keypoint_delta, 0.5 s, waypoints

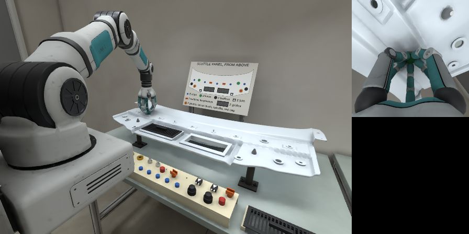R -169 306 993, 0 100 0, -78 0 62, 18, tips 0 -15 144, 17 -6 145, 11 14 144, -10 14 144, -17 -7 145. Base. Camera 485, 0 33 95, 100 -1 0

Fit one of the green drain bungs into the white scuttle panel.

R501500500511499492488500510t500489502i508498501m504507502r495506502l492499501 B500500500
